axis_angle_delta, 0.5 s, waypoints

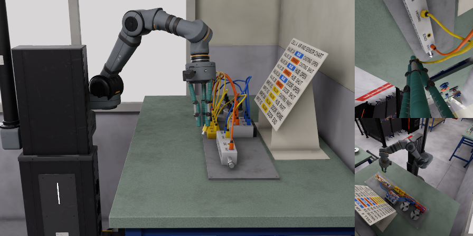R -181 -511 996, -27 -5 -96, 24 -97 -2, 18. Base. Camera -1587 -400 1444, 96 -2 -29, -2 -100 -1

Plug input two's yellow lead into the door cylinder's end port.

position: 1.6 -1.9 0.4; rotation: -0.76 -0.40 -0.52 25.4; gripper: 0.0
